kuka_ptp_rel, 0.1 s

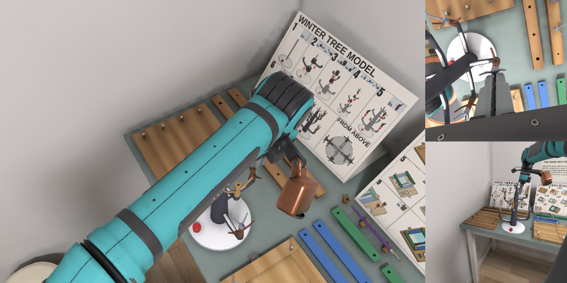R joints 43 -9 101 8 86 109, 457 -326 232, 12 7 -99, 47 -88 0, 3. Base. Camera 16 -215 925, 58 -1 -81, -2 -100 0

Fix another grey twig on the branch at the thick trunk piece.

PTP_REL {A1 0.06, A2 -0.09, A3 0.32, A4 0.01, A5 -0.22, A6 -0.09}
GRIP(0.0)
